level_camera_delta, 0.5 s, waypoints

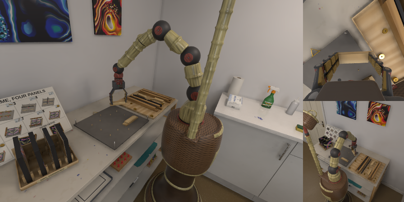R -216 563 1065, 1 100 1, 90 -1 44, 101. Base. Camera 1515, 5 45 89, 99 -10 0

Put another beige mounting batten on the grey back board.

R474507442500438500489
